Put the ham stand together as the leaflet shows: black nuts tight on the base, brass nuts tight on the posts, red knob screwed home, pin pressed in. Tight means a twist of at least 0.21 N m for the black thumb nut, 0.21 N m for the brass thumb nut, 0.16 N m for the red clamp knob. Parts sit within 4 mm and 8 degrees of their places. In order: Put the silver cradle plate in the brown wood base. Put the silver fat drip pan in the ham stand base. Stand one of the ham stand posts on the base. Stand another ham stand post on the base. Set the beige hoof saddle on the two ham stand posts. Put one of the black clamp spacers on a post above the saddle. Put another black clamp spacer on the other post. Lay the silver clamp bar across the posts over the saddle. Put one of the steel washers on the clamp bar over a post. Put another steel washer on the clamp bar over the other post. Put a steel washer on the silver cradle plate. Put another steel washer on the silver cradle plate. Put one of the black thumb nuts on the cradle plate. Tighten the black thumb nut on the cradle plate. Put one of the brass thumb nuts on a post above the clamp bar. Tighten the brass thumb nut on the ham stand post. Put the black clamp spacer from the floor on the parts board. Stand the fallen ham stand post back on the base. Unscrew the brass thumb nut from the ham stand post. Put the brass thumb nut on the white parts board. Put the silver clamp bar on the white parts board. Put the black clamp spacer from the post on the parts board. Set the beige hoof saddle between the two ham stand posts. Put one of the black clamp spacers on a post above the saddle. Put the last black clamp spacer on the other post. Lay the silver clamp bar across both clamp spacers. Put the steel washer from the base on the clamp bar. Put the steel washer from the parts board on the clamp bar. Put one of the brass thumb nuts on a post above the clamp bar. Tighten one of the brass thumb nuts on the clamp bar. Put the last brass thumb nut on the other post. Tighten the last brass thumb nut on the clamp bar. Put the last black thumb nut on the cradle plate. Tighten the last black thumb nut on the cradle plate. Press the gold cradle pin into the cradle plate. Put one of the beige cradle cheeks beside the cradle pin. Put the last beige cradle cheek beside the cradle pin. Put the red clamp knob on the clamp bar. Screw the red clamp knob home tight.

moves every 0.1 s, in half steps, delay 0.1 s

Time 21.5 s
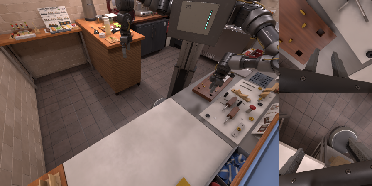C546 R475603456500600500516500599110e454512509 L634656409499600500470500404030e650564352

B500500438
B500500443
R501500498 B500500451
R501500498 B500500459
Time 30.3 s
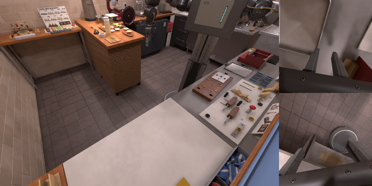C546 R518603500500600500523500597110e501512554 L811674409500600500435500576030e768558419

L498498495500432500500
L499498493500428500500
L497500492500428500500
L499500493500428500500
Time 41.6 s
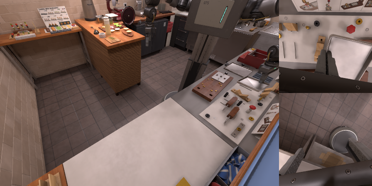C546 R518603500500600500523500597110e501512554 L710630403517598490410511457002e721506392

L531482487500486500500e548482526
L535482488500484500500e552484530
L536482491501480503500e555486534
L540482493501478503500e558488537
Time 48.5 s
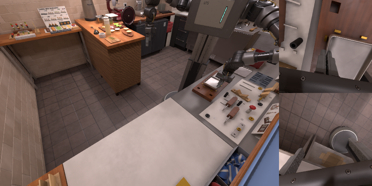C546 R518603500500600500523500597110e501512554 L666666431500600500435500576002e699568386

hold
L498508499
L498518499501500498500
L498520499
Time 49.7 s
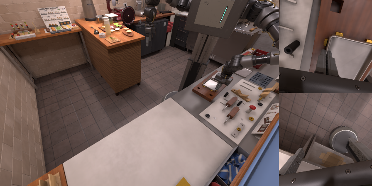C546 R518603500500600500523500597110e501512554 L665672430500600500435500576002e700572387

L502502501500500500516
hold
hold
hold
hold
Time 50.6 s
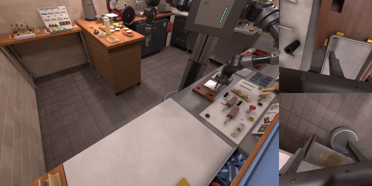C546 R518603500500600500523500597110e501512554 L666672430500600500435500576018e700572387

L501454492497482501500
L504456484497460503500
L507470477494442504500
L510482471491434505500e519478495
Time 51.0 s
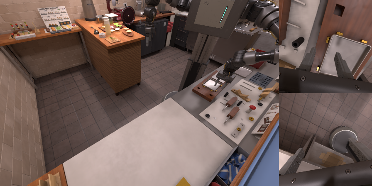C546 R518603500500600500523500597110e501512554 L666664429499600499427500568046e701567386

L510492470491430505500
L509496467490430503500
L511498468490428503500
L510498470488428502500
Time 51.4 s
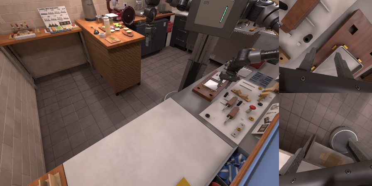C546 R518603500500600500523500597110e501512554 L668662423498600493404500528046e704563385

L512498470489430500500
L512498470490430498500e474490494
L512498470491430496500e470488494
L514500471491430496500e472488495
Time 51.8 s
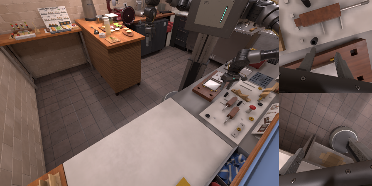C546 R518603500500600500523500597110e501512554 L670661417503599486402500481046e702562385

L514500471492430494500e473490497
L516500472492428494500e477492499
L513500473492428492500e481496499
L515500474492428492500e485496500
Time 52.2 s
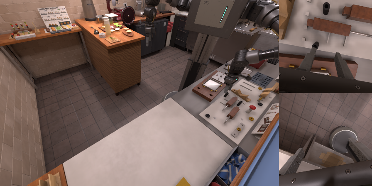C546 R518603500500600500523500597110e501512554 L673661412513598484422500438046e698560384

L515500474493430491500
L515500474496430490500
L514500476496430490500
L514500477497428490500
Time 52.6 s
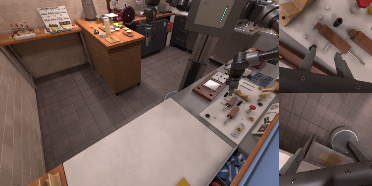C546 R518603500500600500523500597110e501512554 L676662407525596489459500409046e696559384

L513502479497430490500
L514504477500430489500
L513506479500430489500
L511508479502430490500e511498500
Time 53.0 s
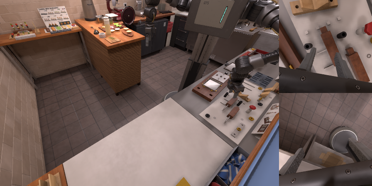C546 R518603500500600500523500597110e501512554 L678662402534594502506500400046e698559384

L509510482504434491500e508504501
L508514482504440491500
L506522490502456494500
L505526493502474496500
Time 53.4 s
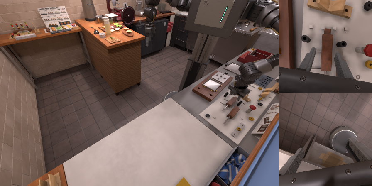C546 R518603500500600500523500597110e501512554 L680663399536592518545500411046e700560384

L501518498
L498508499
hold
hold
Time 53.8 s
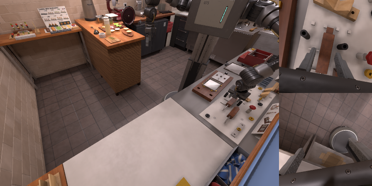C546 R518603500500600500523500597110e501512554 L681667398534591525559500419046e700563385

hold
hold
L503500499
L503500499
L503500499
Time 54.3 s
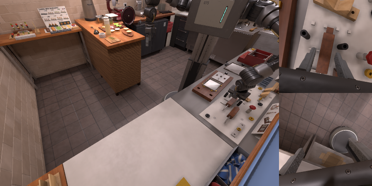C546 R518603500500600500523500597110e501512554 L681668398534591525559500419046e700563385

hold
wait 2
L500512500
L498524499
L498530499500498500500
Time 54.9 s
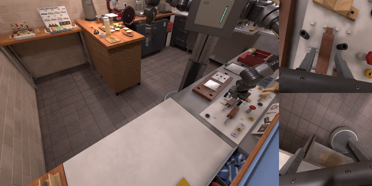C546 R518603500500600500523500597110e501512554 L681668398534591525559500419046e700563385

L498530499
L500528500
L502526501
L500516500
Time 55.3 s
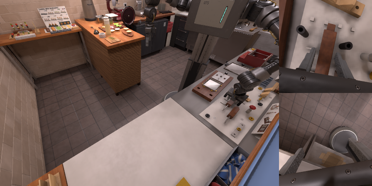C546 R518603500500600500523500597110e501512554 L681674397534591525560500420046e698567386

hold
hold
L502500501500500500460
L502500501500500500460
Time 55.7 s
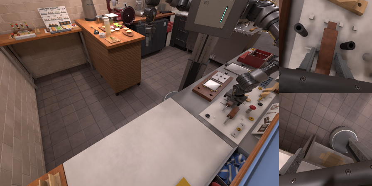C546 R518603500500600500523500597110e501512554 L681676397534591525560500420046e698569386

L502500501500500500460
L500500500500500500468
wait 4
L500482500
L497462501499502502500
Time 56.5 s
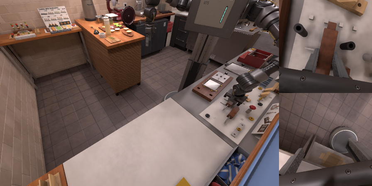C546 R518603500500600500523500597110e501512554 L681676397534591525560500420031e698569386

L492438503497506507500
L484424508493514512500e535444488
L467424517486528524500e541442491
L453432526481540535500e547450496
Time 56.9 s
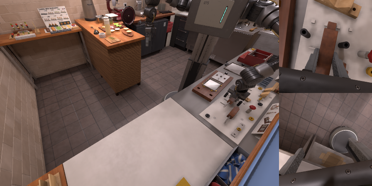C546 R518603500500600500523500597110e501512554 L679666398531593522556501417031e703562385

L441446532482546544500e551466502
L439456533484546545500
L439464533487546547500
L438470535491546548500
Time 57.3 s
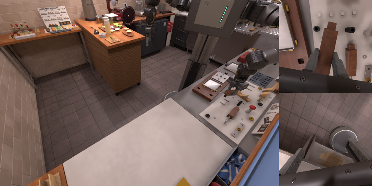C546 R518603500500600500523500597110e501512554 L669655403509600503530500405031e712554385

L439476538497546550500
L438480541500548552500
L441484543503548551500
L441486543505546552500
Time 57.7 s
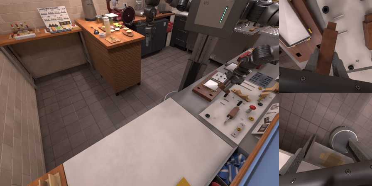C546 R518603500500600500523500597110e501512554 L657650410477597501498501400031e725555388

L440488545511546552500e550516525
L440490545515548552500
L442494547519548549500
L443496548522548546500
